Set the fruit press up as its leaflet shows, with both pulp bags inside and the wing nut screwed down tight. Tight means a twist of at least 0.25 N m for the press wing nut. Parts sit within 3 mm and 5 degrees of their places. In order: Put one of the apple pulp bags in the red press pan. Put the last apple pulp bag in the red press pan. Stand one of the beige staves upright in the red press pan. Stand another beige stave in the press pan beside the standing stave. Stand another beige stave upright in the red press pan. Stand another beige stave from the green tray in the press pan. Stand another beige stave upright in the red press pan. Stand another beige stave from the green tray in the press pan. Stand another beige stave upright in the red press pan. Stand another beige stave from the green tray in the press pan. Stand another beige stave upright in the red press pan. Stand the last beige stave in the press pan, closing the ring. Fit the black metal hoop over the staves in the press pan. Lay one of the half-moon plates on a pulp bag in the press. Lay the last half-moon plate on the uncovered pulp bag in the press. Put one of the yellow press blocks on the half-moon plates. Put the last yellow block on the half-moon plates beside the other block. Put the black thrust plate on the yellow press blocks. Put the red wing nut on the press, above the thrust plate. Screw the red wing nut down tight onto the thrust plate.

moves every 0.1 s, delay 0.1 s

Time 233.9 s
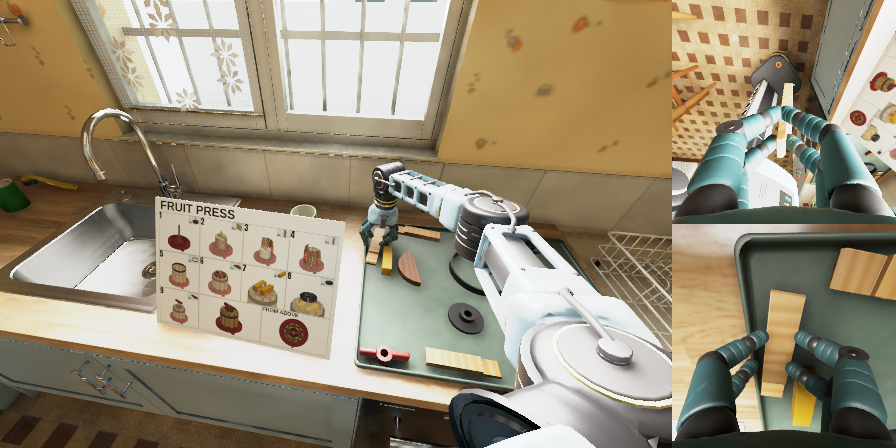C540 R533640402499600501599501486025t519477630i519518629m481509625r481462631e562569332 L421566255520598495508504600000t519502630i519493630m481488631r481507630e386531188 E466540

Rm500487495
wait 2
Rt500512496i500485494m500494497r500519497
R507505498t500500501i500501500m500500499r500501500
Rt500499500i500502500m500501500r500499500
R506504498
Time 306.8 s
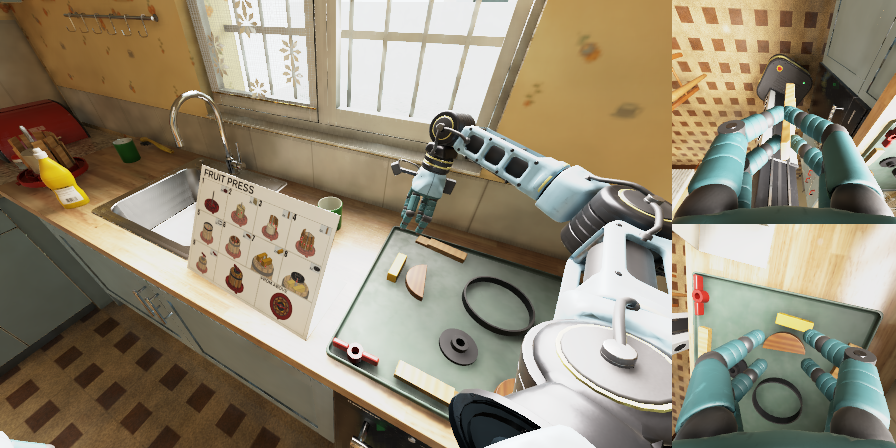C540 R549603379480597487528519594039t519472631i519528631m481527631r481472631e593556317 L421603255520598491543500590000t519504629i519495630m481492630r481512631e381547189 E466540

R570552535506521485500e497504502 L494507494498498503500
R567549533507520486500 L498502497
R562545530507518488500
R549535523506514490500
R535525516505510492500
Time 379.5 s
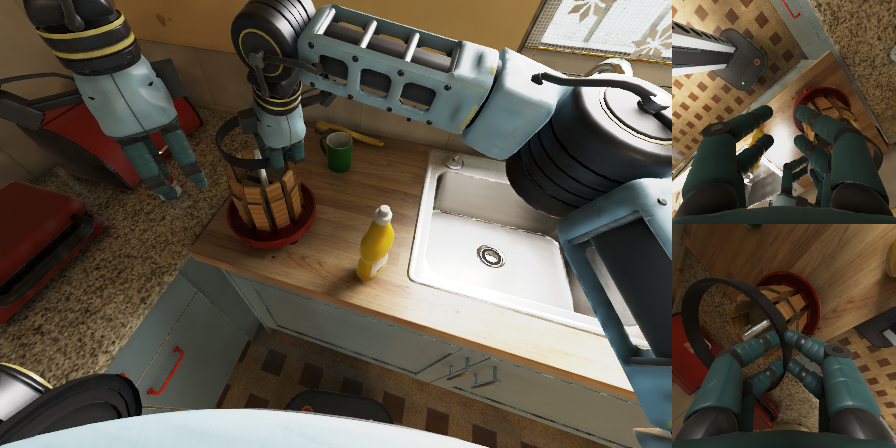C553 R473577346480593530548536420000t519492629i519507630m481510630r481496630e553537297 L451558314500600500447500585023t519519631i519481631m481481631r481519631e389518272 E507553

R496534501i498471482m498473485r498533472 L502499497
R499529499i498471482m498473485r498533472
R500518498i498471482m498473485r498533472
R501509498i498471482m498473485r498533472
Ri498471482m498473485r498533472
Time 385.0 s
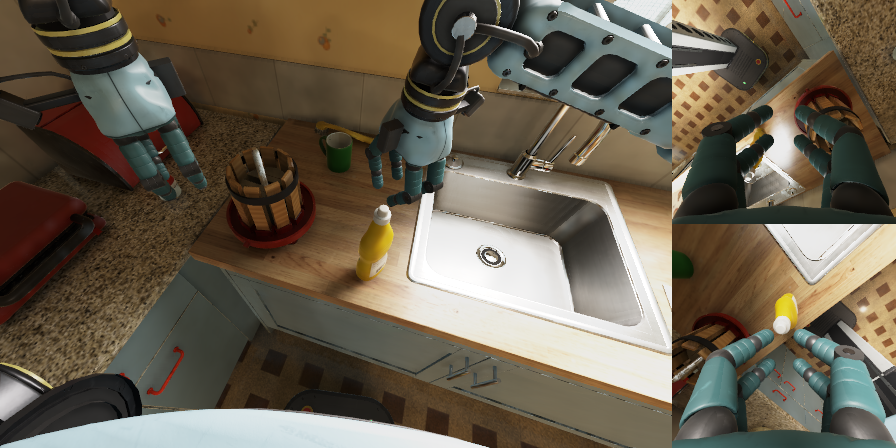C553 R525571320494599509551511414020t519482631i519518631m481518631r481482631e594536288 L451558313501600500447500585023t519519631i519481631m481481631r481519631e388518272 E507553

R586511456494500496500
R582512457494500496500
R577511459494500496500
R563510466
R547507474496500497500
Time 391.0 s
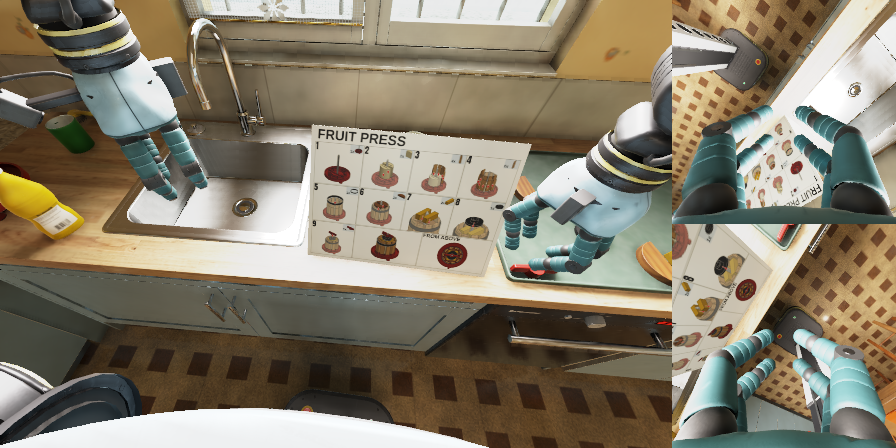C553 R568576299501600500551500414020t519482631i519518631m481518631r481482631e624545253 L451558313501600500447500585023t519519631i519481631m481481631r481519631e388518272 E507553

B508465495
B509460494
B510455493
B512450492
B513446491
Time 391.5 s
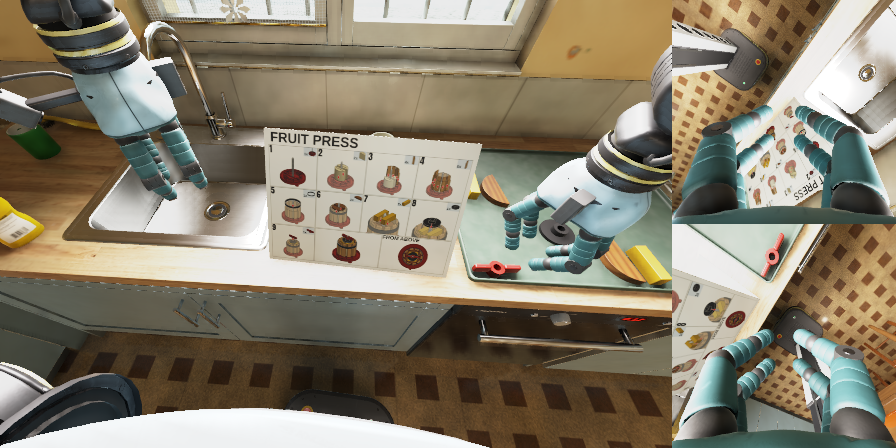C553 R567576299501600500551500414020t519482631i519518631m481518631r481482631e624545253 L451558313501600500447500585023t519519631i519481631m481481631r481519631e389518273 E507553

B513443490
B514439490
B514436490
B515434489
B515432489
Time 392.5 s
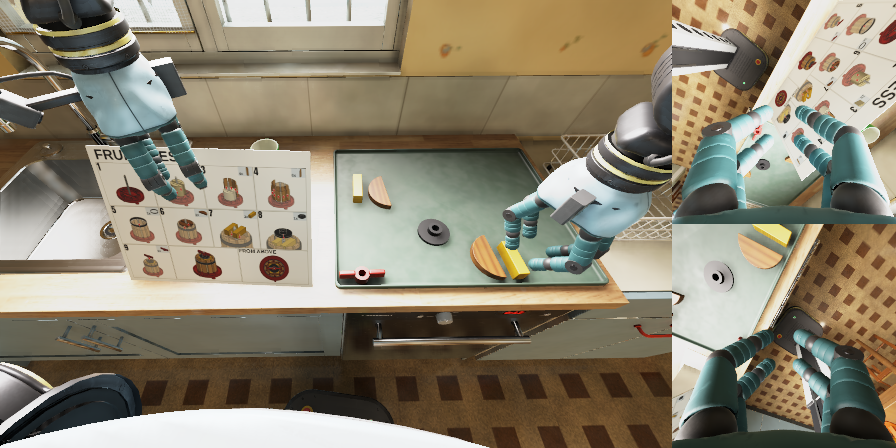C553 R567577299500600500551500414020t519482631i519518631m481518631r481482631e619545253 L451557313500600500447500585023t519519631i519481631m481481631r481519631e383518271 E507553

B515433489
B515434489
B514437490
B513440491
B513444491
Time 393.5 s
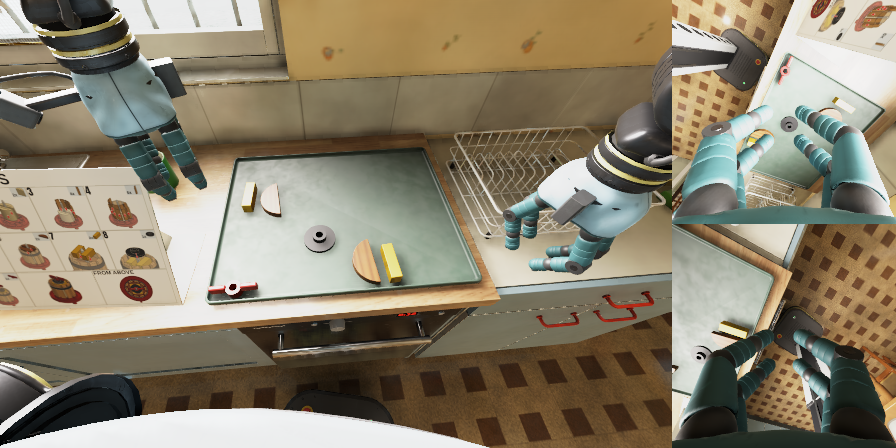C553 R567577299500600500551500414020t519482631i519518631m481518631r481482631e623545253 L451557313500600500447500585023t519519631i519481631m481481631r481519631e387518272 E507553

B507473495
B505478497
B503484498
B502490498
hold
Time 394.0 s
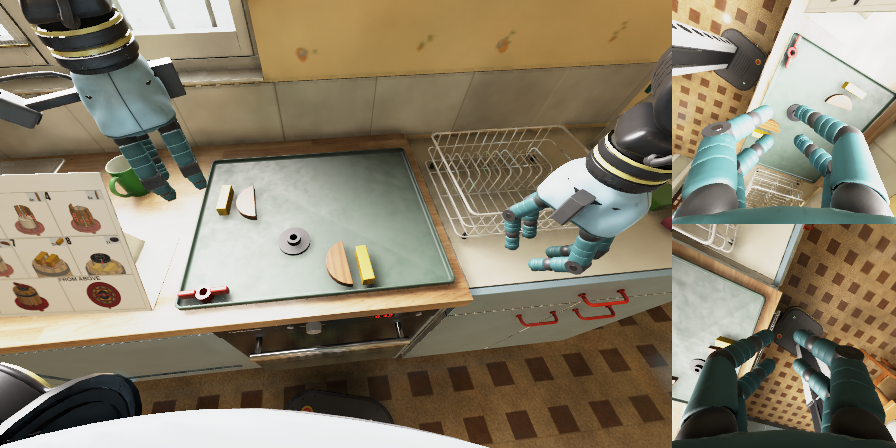C553 R567577299500600500551500414020t519482631i519518631m481518631r481482631e622545253 L450557313500600500447500585023t519519631i519481631m481481631r481519631e386518272 E507553

hold
hold
hold
hold
hold
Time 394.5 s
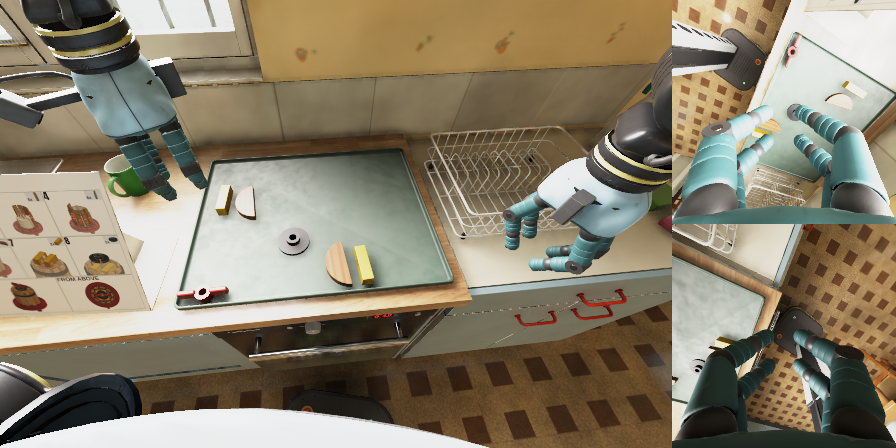C553 R567577299500600500551500414020t519482631i519518631m481518631r481482631e624545253 L451558313500600500447500585023t519519631i519481631m481481631r481519631e388518272 E507553

R495504501500497500500t500493500i500507500m500507500r500493500 L500505504500497500500t500507500i500493500m500493500r500507500
R487508504500493500500t500481500i500518500m500519500r500481500 L497513511500494500500t500519500i500481500m500481500r500519500
R473518509500486499500t500480500i500520500m500520500r500480500 L494527524500487499500t500519500i500481500m500481500r500519500
R459527514500479499500 L492540536500481498500
R446536520500472498500i500508499 L490552547500475498500
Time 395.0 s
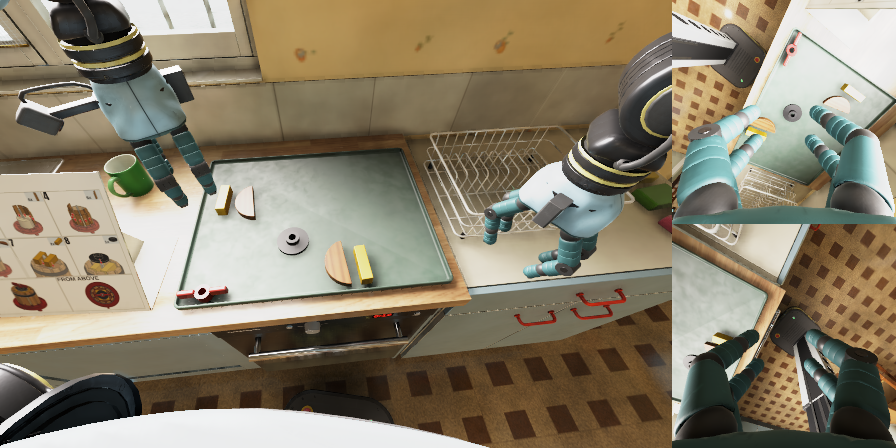C553 R562580301501600500559499419053t519464632i519534632m481534631r481466632e622545257 L450562318501600500440501580056t519536631i519465631m481465632r481535631e388519274 E507553

R436543523500467498500 L488560555500471498500t500501500e506518524
R430547525501464498500 L487565559501469498500i500499500r500501500e508524529
R428549525501463499500 L487568561501468498500e511526531
R427550525501462499500 L487569561501467498500e516524533
R427550524500462499500 L487569561501467498500e522520534
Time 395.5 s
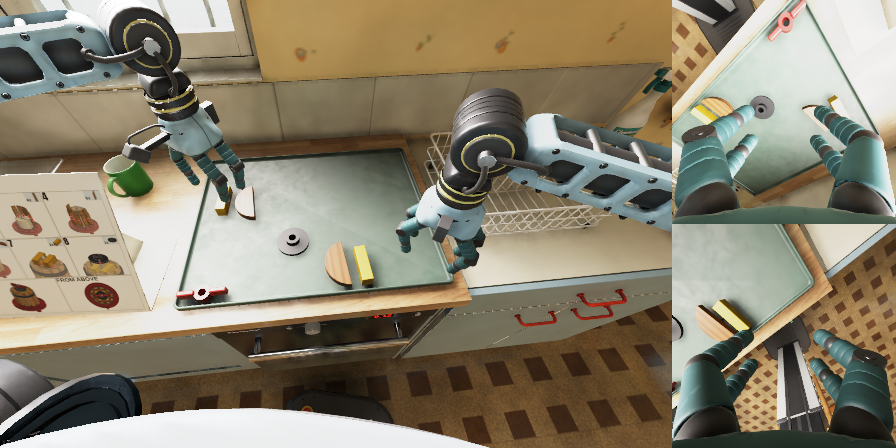C553 R538597311504600500588496453062t519461631i519539631m481539631r481462631e607550279 L446587340504600498414504551062t519539631i519461631m481461631r481539631e391526283 E507553

R427549525500462498500 L487569561501467498500
R428549525500463498500 L487568561501468498500
R434546523500465499500 L488564557501469498500
R442540520500469499500 L490558551501472498500
R455530515501476500500 L493545539501478499500
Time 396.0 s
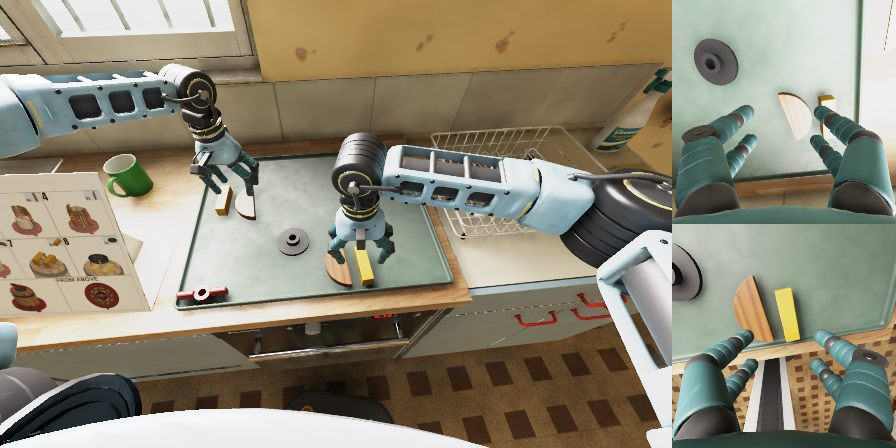C554 R510617321508600500600492501062t519461631i519539631m481539631r481462631e580558294 L441613364507600498401507510062t519539631i519461631m481461631r481539631e402535297 E507553

R469521510501483501500 L496531527501484499500
R483512505501490501500 L498517515
hold
L501502502
hold
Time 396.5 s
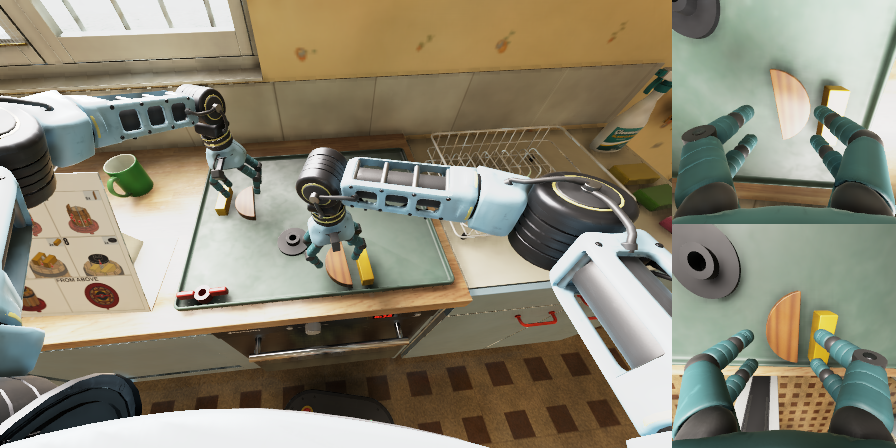C554 R499624324508600501598492521062t519461631i519539631m481539631r481462631e567561297 L439624373508600500401508492062t519539631i519461631m481461631r481539631e411544304 E507553

hold
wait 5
R502499499
hold
hold
hold
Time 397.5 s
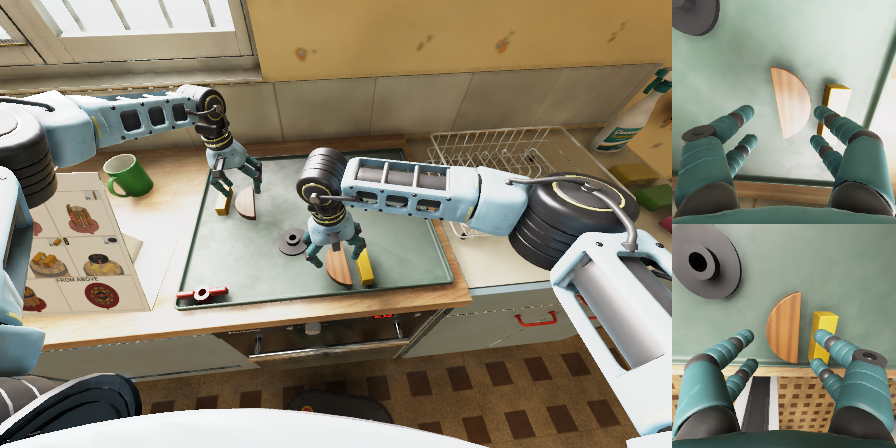C554 R499624325508600501598492521062t519461631i519539631m481539631r481462631e567561297 L439624374508600500401508492062t519539631i519461631m481461631r481539631e411544304 E507553

L500505498
L500511498
L499519497
L499523497
L500522498
L500518498
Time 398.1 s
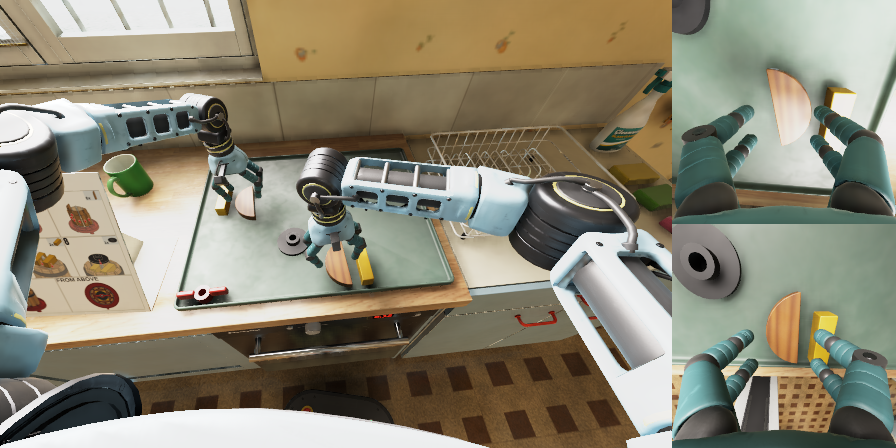C554 R499624325508600502598492521062t519461631i519539631m481539631r481462631e567561297 L439629373508600500401508492062t519539631i519461631m481461631r481539631e411546305 E507553

L501511498
L502505498501499500500
L505501499
L509499499
L512499499
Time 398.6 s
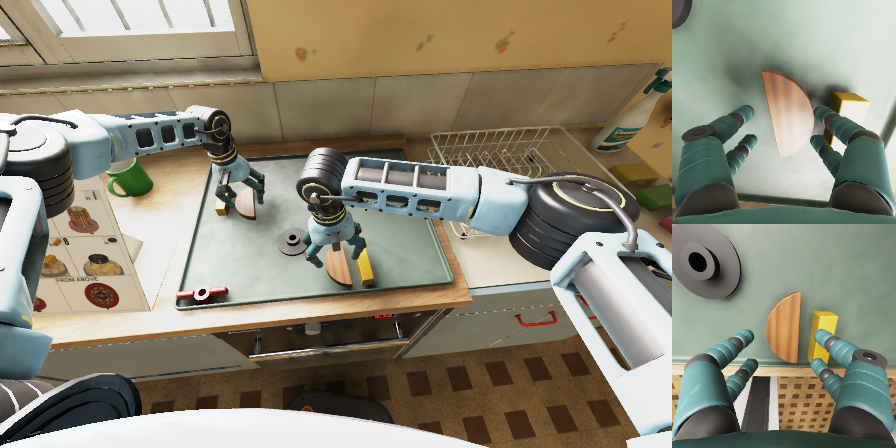C554 R499624325508600502598492521062t519461631i519539631m481539631r481462631e567561297 L439634373508600501401508491062t519539631i519461631m481461631r481539631e412549305 E507553

L514499499
hold
hold
L502500498500497500500
L500501497500494500500
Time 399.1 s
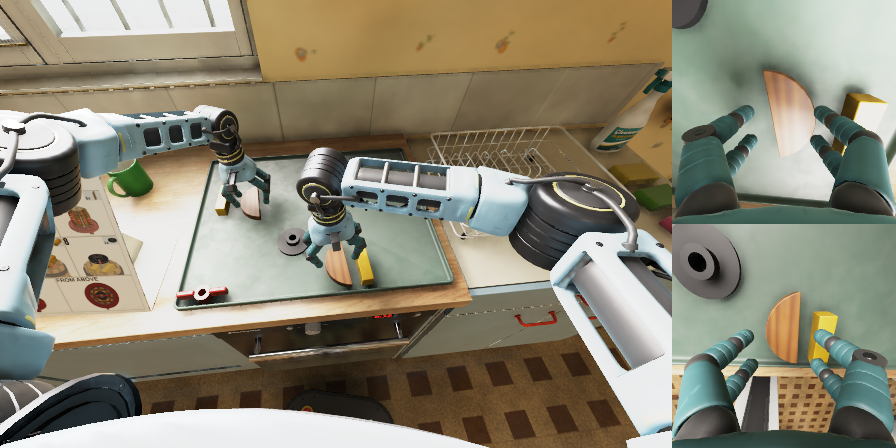C554 R499624325508600501598492521062t519461631i519539631m481539631r481462631e567561297 L443634374508600501401508491062t519539631i519461631m481461631r481539631e414549306 E507553

L499503496500489500500
L498504495500486500500
L499507496500489500500
L499508496500493500500t500494500i500506500m500506500r500494500e499508500
Re499499500 L500507497t500488500i500512500m500512500r500488500e499509501
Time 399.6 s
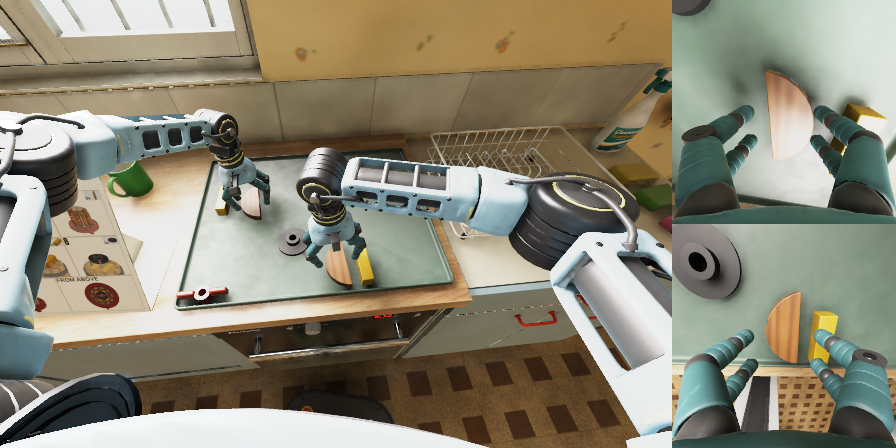C554 R499624325508600501598492521062t519461631i519539631m481539631r481462631e567561297 L442636373508600502403508478062t519539631i519461631m481461631r481539631e413549306 E507553

L500504498t500488500i500512500r500488500
Lt500496500i500504500m500504500r500496500
Lt500491497i500516496m500515496r500485496
Lt500481494i500531490m500530490r500471490
Lt500475490i500540482m500539483r500462483
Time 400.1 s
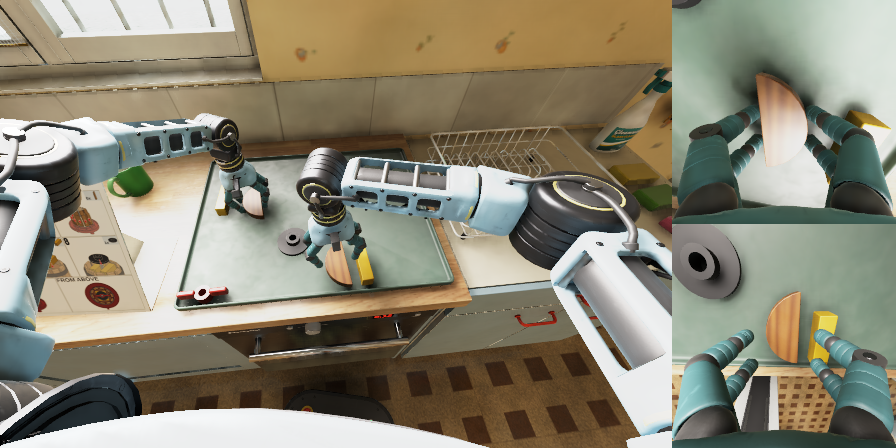C553 R499624325508600502598492521062t519461631i519539631m481539631r481462631e567561297 L442638373508600502403508476045t519529631i519468632m481469632r481531632e413551306 E507553

Lt500476491i500539483
Lr500463484
hold
Lt499477492
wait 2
R500509499
R499518499
R499525499
R500526499501499500500
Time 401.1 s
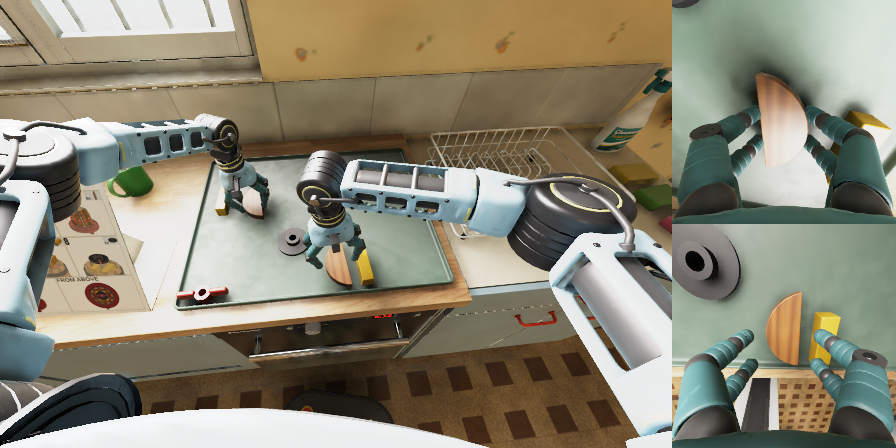C553 R499626325508600501598492521062t519461631i519539631m481539631r481462631e566562297 L442638372508600502403508476041t519527630i519470631m481471631r481528631e412551306 E507553

R501525499
R501522498
R501515499
R500508498
R498503498
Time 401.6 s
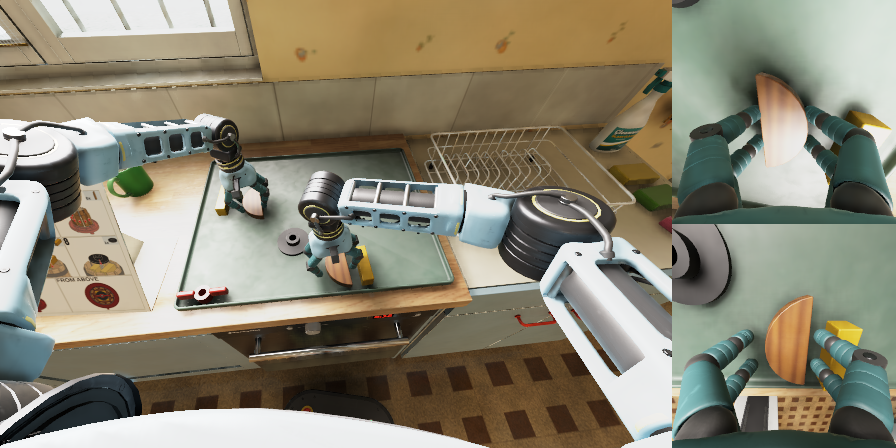C554 R499636325508600502597492522062t519461631i519539631m481539631r481462631e565566296 L442638372508600502403508476041t519527630i519470631m481471631r481528631e413551306 E507553

R496500498
R496499498
R498499498
R501501499
R502503499t500506500i500494500m500494500r500506500
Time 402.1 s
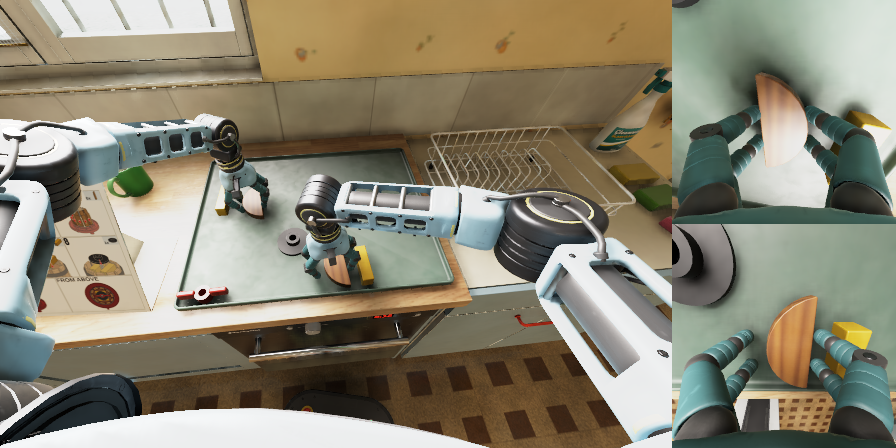C553 R498637324508600502597492522062t519461631i519539631m481539631r481462631e564567296 L442638372508600502403508476041t519527630i519470631m481471631r481528631e413551306 E507553

R503503499t500512500i500488500m500488500r500512500
R502502499t500512500i500488500m500488500
Rt500504500i500496500m500496500r500504500
Rt500507498i500488498m500488498r500512497
Rt500517495i500474492m500474492r500527491
Rt500526490i500461483m500461483r500539482
R501500499r500538483
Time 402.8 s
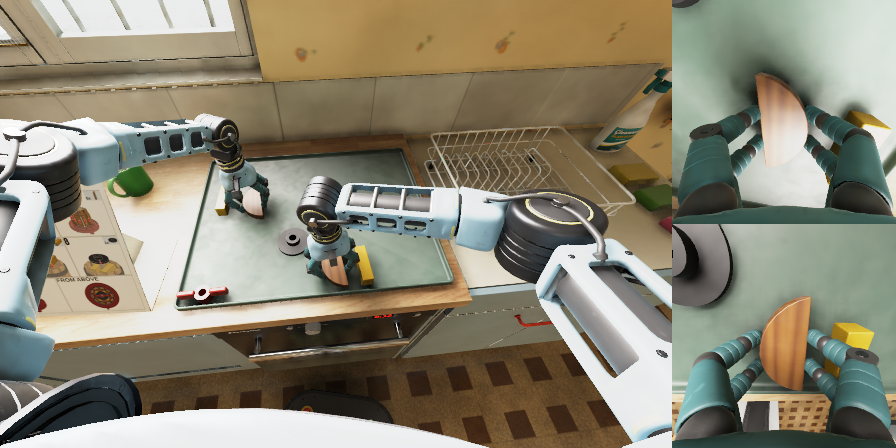C553 R498638324508600502597492522042t519472631i519530631m481529631r481471631e564567296 L442638372508600502403508476041t519527630i519470631m481471631r481528631e413551306 E507553

Rr500537484
hold
Rt499523492
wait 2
R501490499 L501491499
R503479498 L501481497500501500500
R511462496500498500500 L502466492501506501500
R523449492500496500500 L503455483501513501500
R540440487500493500500 L505446469501527502500
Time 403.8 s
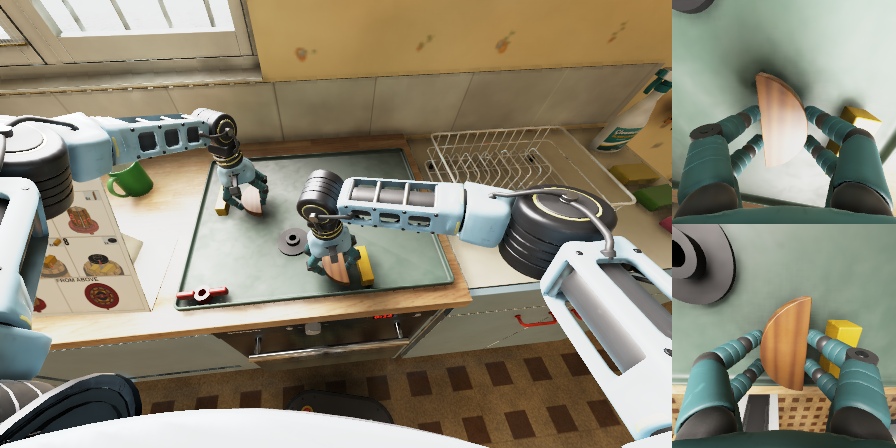C554 R499633324508600502597492522041t519472630i519529631m481529631r481472631e566565296 L442634372508600502403508477041t519527630i519470631m481471631r481528631e411548305 E507553

R555436482500490500500 L507441455500539502500
R564434479499488500500 L508438444500550503500
R568434478499486499500 L509435437500556503500
R569434478499486499500 L509434434499560503500
R570434478499486499500 L508434433498561502500e475482469
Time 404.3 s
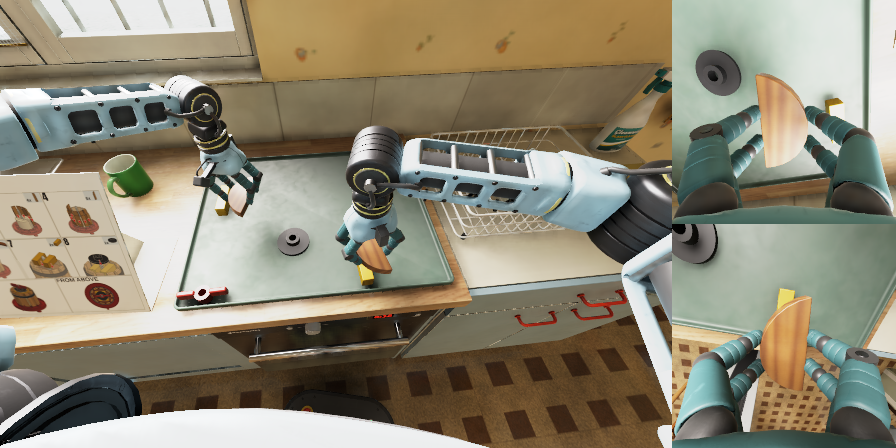C554 R518608319506600504594493534041t519472630i519529631m481529631r481472631e588553292 L444611356505600501404505528041t519527630i519470631m481471631r481528631e398537295 E507553

R570434478499486499500 L508434433498561502500e479485471
R570435478499486499500 L508434433497561502500e483485473
R570435478499486498500e546473449 L509434433497561501500
R569435478499487498500e539474448 L508436435496559501500
R567437479499487498500e532473447 L507443441496553501500
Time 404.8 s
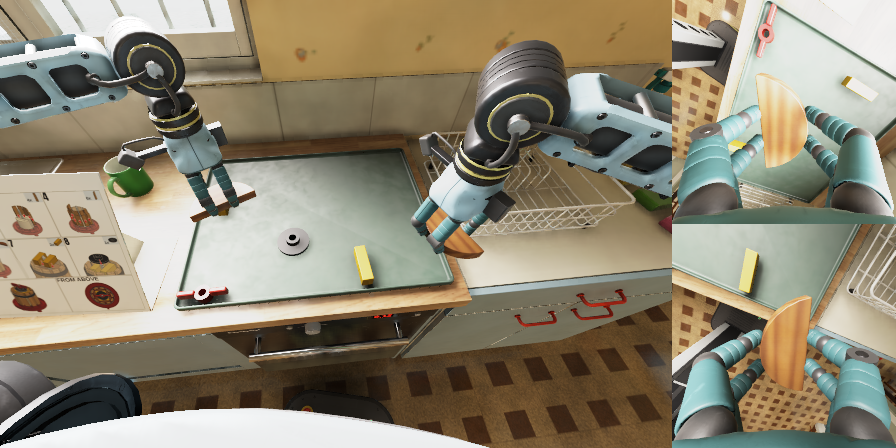C553 R545582311505600506585493552041t519472630i519529631m481529631r481472631e610543275 L447585330502600497455504589041t519527630i519470631m481471631r481528631e388531282 E507553

R561441480499488499500e525479451 L505452450496546501500
R549453484499490499500 L504464462496534500500
R535466488499493499500 L503475474497524500500
R520480493 L501486485
R510490496499498499500 L500493493498507500500
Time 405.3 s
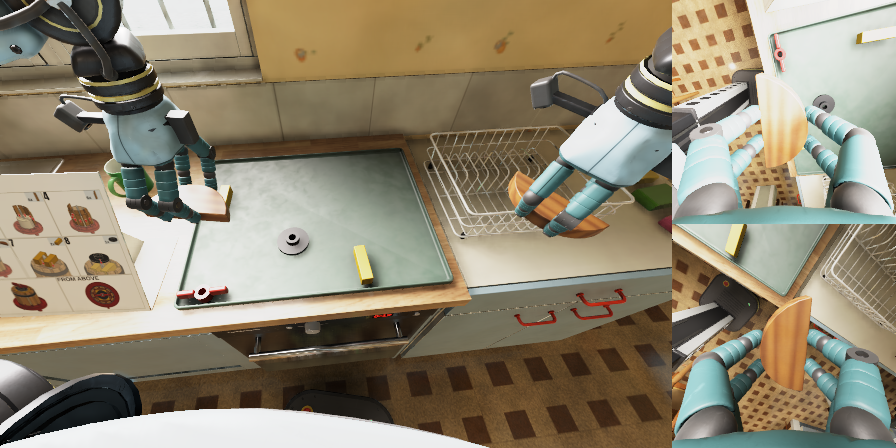C553 R568561305505600507577492564041t519472630i519529631m481529631r481472631e620535258 L449567312498600494512506599041t519527630i519470631m481471631r481528631e386527278 E507553

hold
hold
L500499498
hold
hold
hold
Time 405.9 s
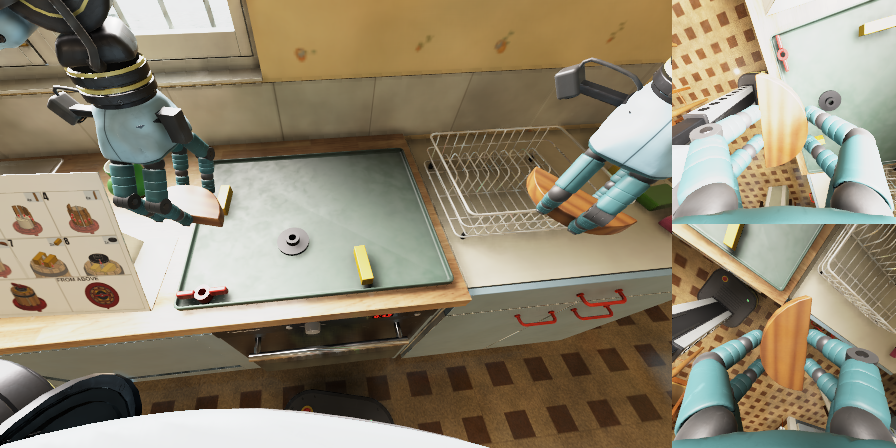C553 R570559304506600506575492565041t519472630i519529631m481529631r481472631e621535256 L450565310498600492518508598041t519527630i519470631m481471631r481528631e386527277 E507553

R499500499
L499500499
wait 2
Lt500478493i500539482
L500499499
hold
B500501500
B499505501
R499499499 B497511501
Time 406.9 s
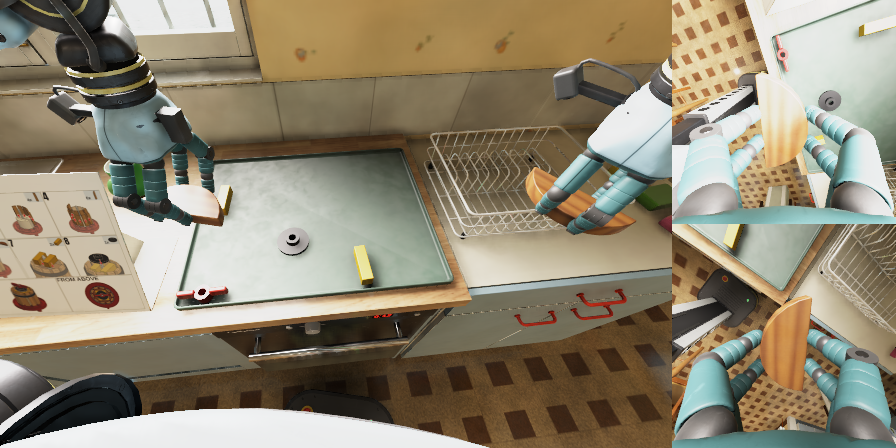C553 R570559304506600506575492565041t519472630i519529631m481529631r481472631e621535256 L449565310498600492518508598041t519527630i519471631m481471631r481528631e386527277 E507553

B495517502
B494523503
B493528504
B492534504
B490539504
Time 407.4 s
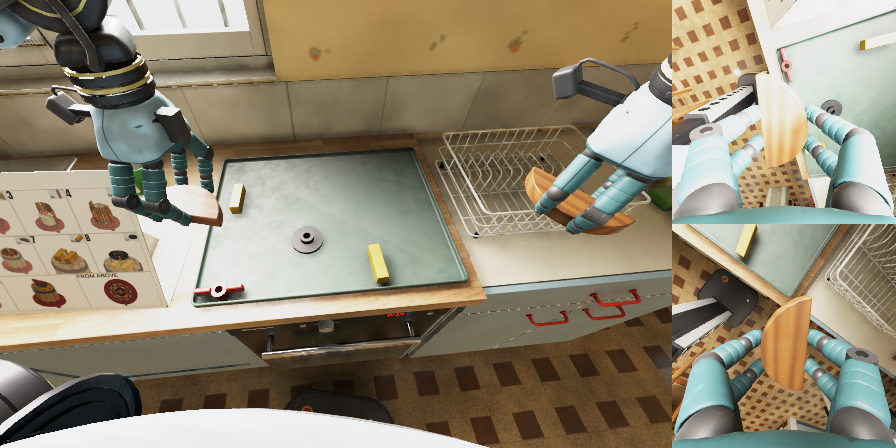C553 R570559304506600506575492565041t519472630i519529631m481529631r481472631e620535256 L449565310498600492518508598041t519527630i519471631m481471631r481528631e385527277 E507553

B489544505
B488548505
B487552506
B486556507
B485560507
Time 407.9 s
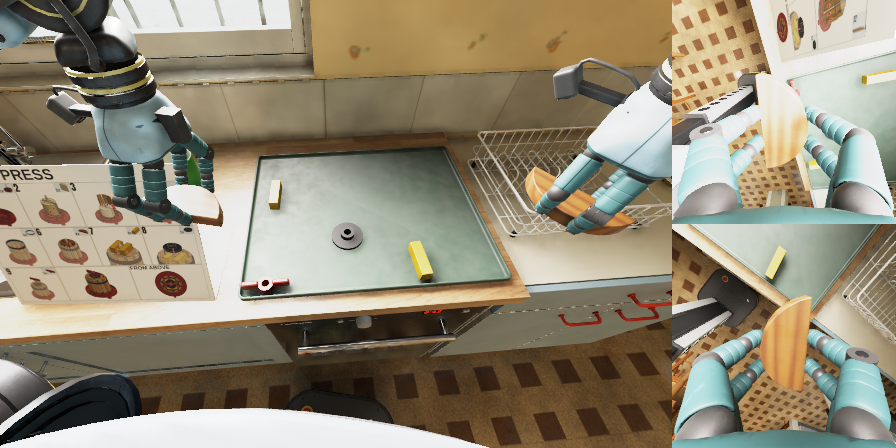C553 R570559304506600506575492565041t519472630i519529631m481529631r481472631e620535256 L449565310498600492518508598041t519527630i519471631m481471631r481528631e385527277 E507553

B484563507
B483565508
B483567508
B482569508
B482570508
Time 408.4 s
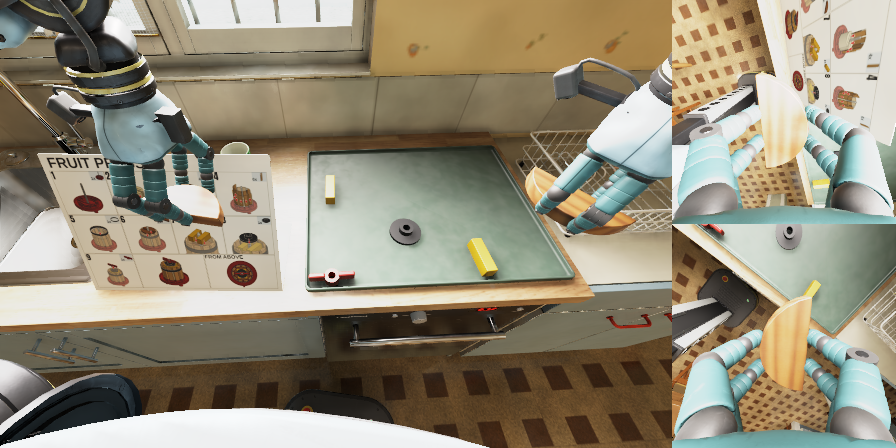C553 R570559304506600506575492565041t519472630i519529631m481529631r481472631e621535256 L449565310498600492518508598041t519527630i519471631m481471631r481528631e386527277 E507553

B482571508
B482571508
B482570509
B482569509
B482569508
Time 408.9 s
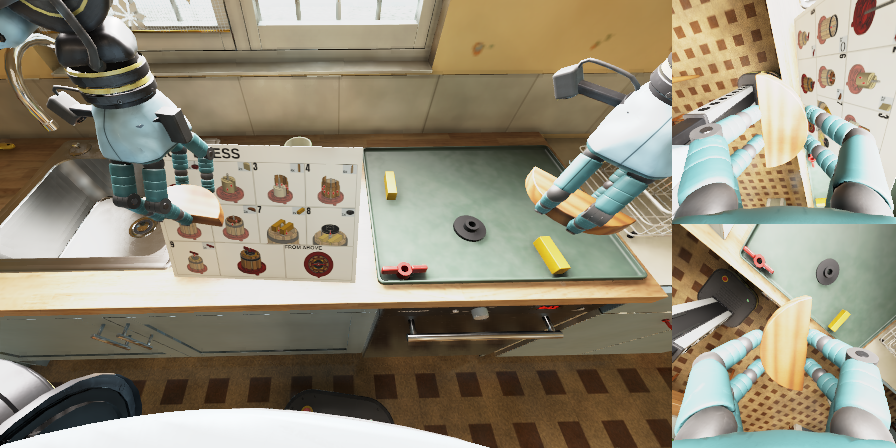C553 R570559304506600506575492565041t519472630i519529631m481529631r481472631e617535256 L450565310498600492518508598041t519527630i519471631m481471631r481528631e382527276 E507553

B483567507
B484564507
B484561507
B485559507
B486555507
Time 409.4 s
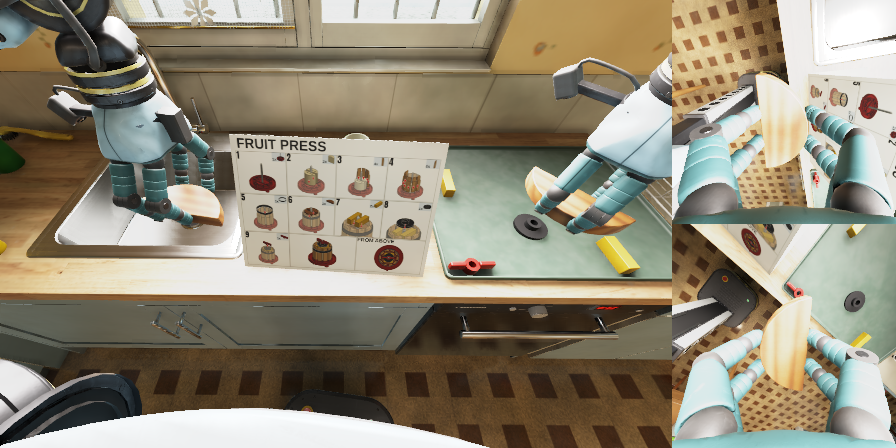C553 R570559304506600506575492565041t519472630i519529631m481529631r481472631e618535256 L450565310498600492518508598041t519527630i519471631m481471631r481528631e383527276 E507553

B487551506
B488547505
B490542505
B491537505
B492532504
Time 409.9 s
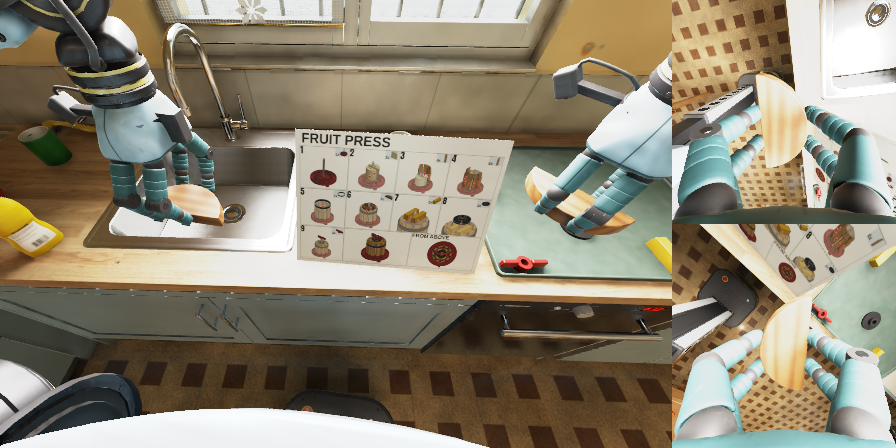C553 R570559304506600506575492565041t519472630i519529631m481529631r481472631e622535256 L450565310498600492518508598041t519527630i519471631m481471631r481528631e387527277 E507553

Li501539482m501538483r501463484 B493526503
B495521502
B496515502
Rt500522493i500462483m500462482r500536485 B498509501
B499504500
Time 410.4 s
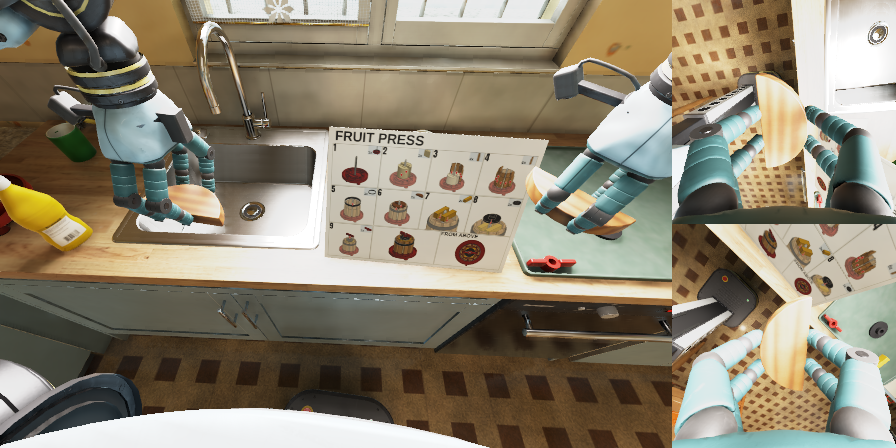C553 R570559304506600506575492565041t519472630i519529631m481529631r481472631e622535256 L450565310498600492518508598041t519527630i519471631m481471631r481528631e387527277 E507553

Li501539482m501538483r501463485 B500504500
Li501539482m501538483r501463485 B500507501
Li501539482m501538483r501463485 B501513501
Li501539482m501537483r501463484 B501519502
Li501539482m501537483r501463484 B502525502
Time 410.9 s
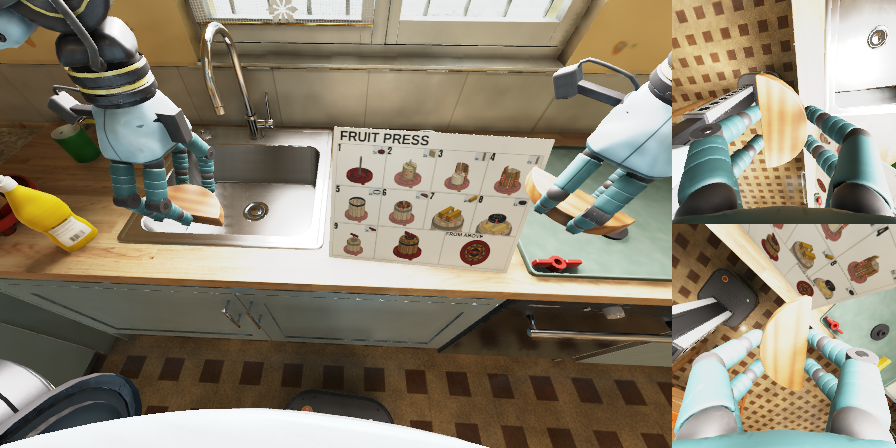C553 R570559304505600506575492565041t519472630i519529631m481529631r481472631e619535256 L449565310498600492518508598041t519527630i519471631m481471631r481529631e385527277 E507553

Li501539482m501537483r501463484 B502530503
Li501539482m501537483r501463484 B502535503
Li501539482m501537483r501463484 B503540504
Lt499478494i501539482m501537483r501463484 B503545504
Li501539482m501537483r501463484 B503549504
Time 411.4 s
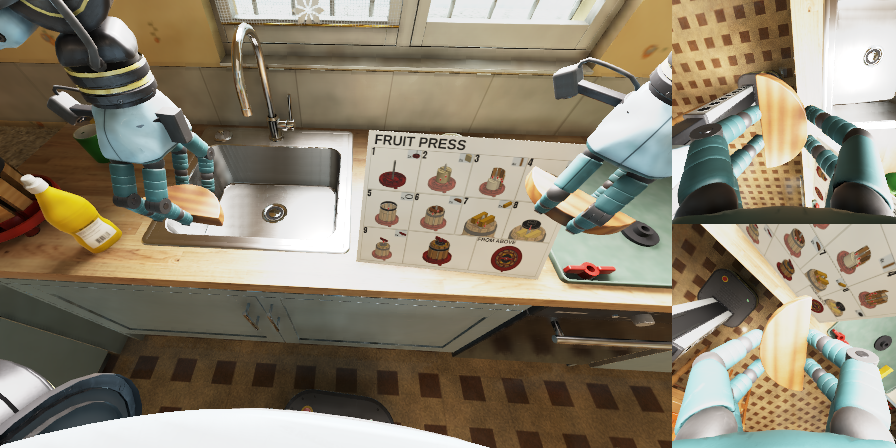C553 R570559304506600506575492565041t519472630i519529631m481529631r481472631e620535256 L449565310498600492518508598041t519527630i519471631m481471631r481529631e385527277 E507553

Li501539482m501537483r501463484 B503552505
Li501538482m501537483r501463484 B504556505
Lt499477493i501538482m501537483r501463484 B504560505
Li501538482m501537483r501463484 B504563505
Li501538482m501537483r501463484 B504565506
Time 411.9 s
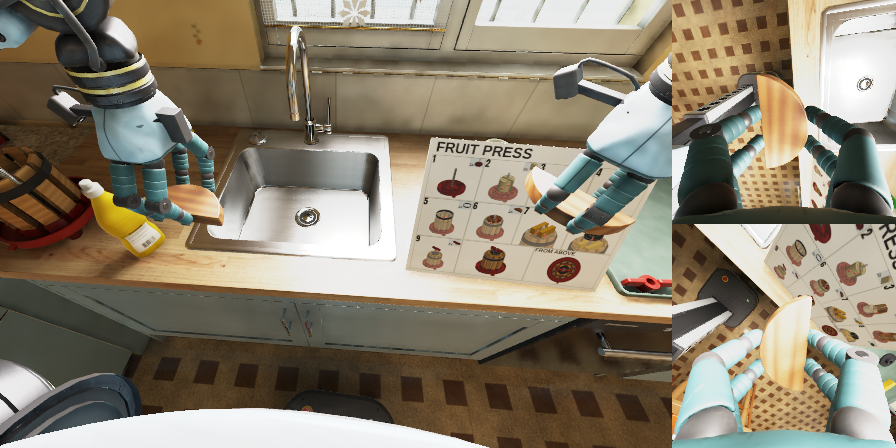C553 R570559304506600506575492565041t519472630i519529631m481529631r481472631e620535256 L449565310498600492518508598041t519528631i519471631m481472631r481529631e386527277 E507553

Li501538482m501537483r501463484 B504567506
Li501538482m501537483r501463484 B504568507
Li501538482m501537483r501463484 B504570507
Li501538482m501537483r501463484 B504571506
Li501538482m501537483r501463484 B504571506
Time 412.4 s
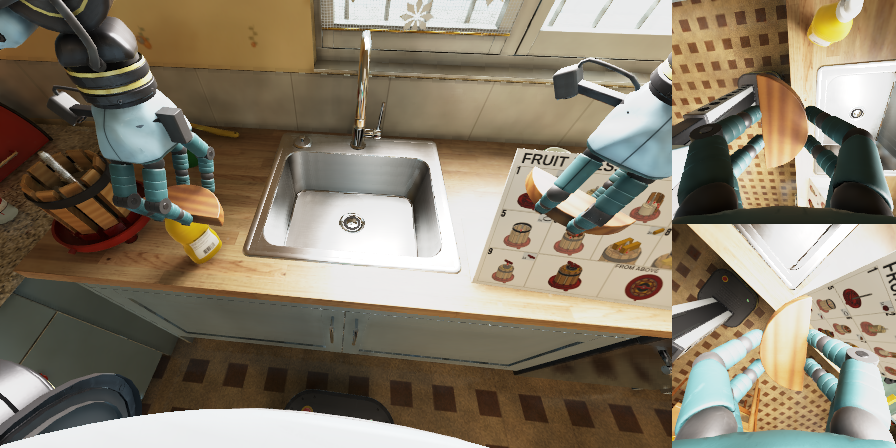C553 R570559304506600506575492565041t519472630i519529631m481529631r481472631e621535256 L449565310498600492518508598041t519528631i519471631m481472631r481529631e386527277 E507553

Li501538482m501537483r501463484 B505571506
Li501538482m501537483r501463484 B505571507
Li501538482m501537483r501463484 B504570506
Li501538482m501537483r501463484 B504568506
Li501538482m501537483r501463484 B504566506
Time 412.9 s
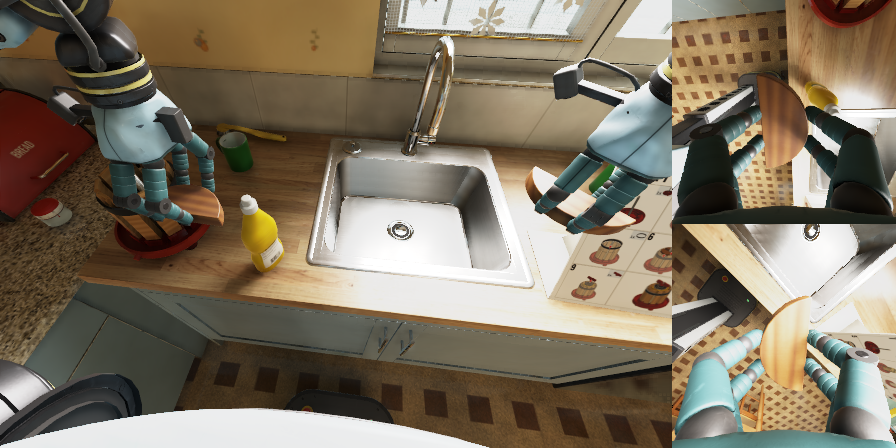C553 R570559304506600506575492565041t519472630i519529631m481529631r481472631e621535256 L450565310498600492518508598041t519528631i519471631m481472631r481529631e386527277 E507553

Li501538482m501537483r501463484 B504564506
Li501538482m501537483r501463484 B504561506
Li501538482m501537483r501463484 B504558505
Li501538482m501537483r501463484 B503555505
Li501538482m501537483r501463484 B503552504
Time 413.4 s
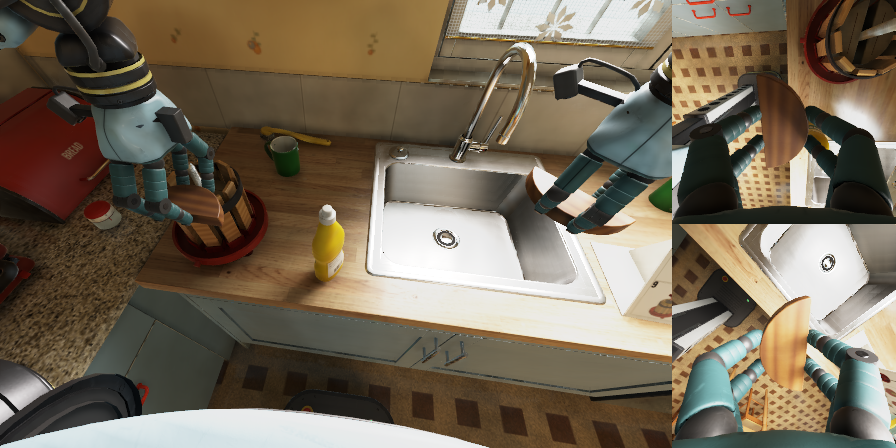C553 R570559304506600506575492565041t519472630i519529631m481529631r481472631e621535256 L450565310498600492518508598041t519528631i519471631m481472631r481529631e386527277 E507553

Li501538482m501537483r501463484 B503547504
Li501538482m501537483r501463484 B503543504
Li501538482m501537483r501463484 B502538504
Li501538482m501537483r501463484 B502533503
Li501538482m501537483r501463484 B502528503
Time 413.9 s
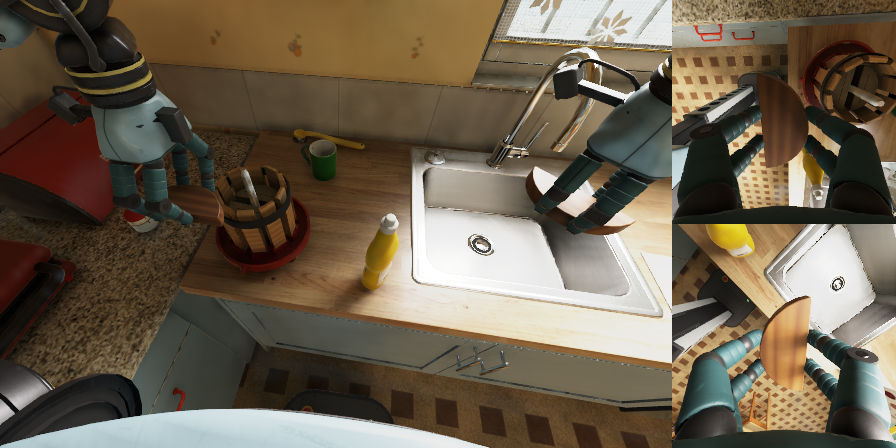C553 R570559304506600506575492565041t519472630i519529631m481529631r481472631e621535256 L450565310498600492518508598041t519528631i519471631m481472631r481529631e387527277 E507553

Li501538482m501537483r501463484 B502523502
Li501538482m501537483r501463484 B501518501
Ri501462482m501462482r501536485 Li501538482m501537483r501463484 B501512501
Li501538482m501537483r501463484 B500506501
Li501538482m501537483r501463484
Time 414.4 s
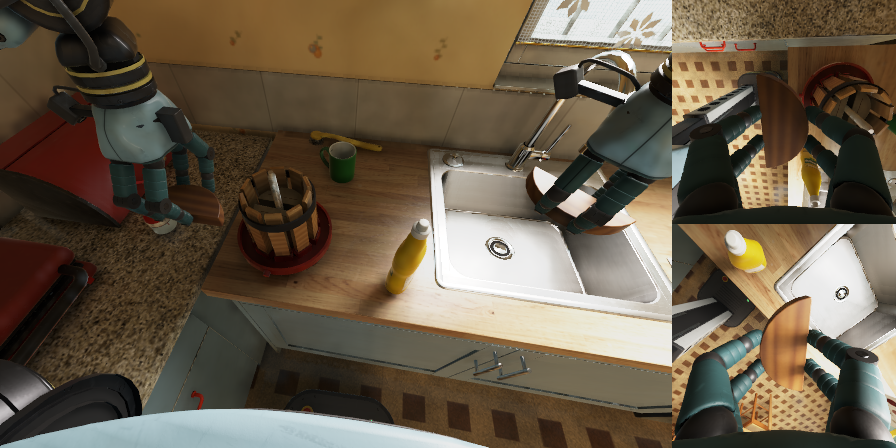C553 R570559304506600506575492565041t519472630i519529631m481529631r481472631e621535256 L450565310498600492518508598041t519528631i519471631m481472631r481529631e386527277 E507553

Li501538482m501537483r501463484
Li501538482m501537483r501463484
Li501538482m501537483r501463484
Li501538482m501537483r501463484
Li501538482m501537483r501463484
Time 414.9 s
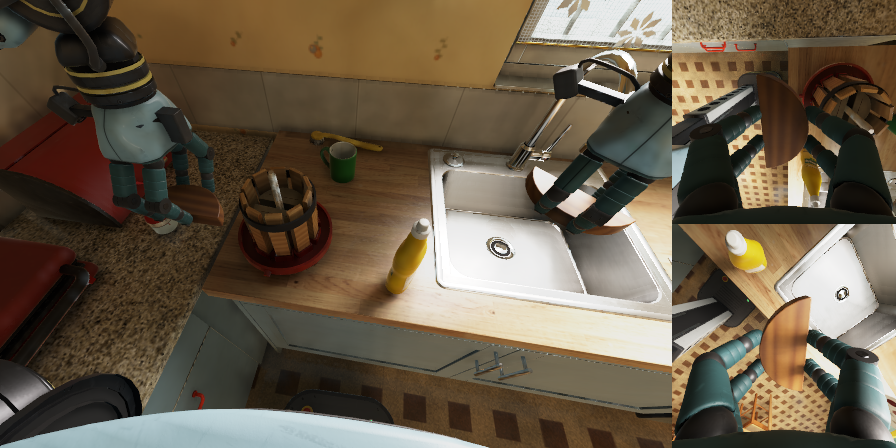C553 R570559304506600506575492565041t519472630i519529630m481528631r481472631e620535256 L449565310498600492518508598041t519528631i519471631m481472631r481529631e386527277 E507553

Li501538482m501537483r501463484
Li501538482m501537483r501463484
Li501538482m501537483r501463484
Li501538482m501537483r501463484
Li501538482m501537483r501463484
